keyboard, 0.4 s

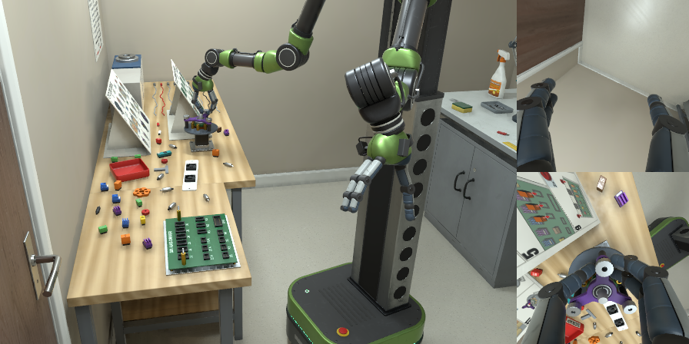R -221 705 2073, 7 100 -2, 98 -7 -20, 19, tips 0 -18 146, 12 19 147, -12 16 147. L 234 473 826, -15 88 -46, 87 33 35, 126, tips 0 75 145, 12 -74 147, -12 -74 147. Base. Camera 1654, 0 43 90, 100 -1 0

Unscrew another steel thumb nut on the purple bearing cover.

R> q1 x17 thumb 0 7 -3 index 0 -9 -1 middle 0 -2 -2
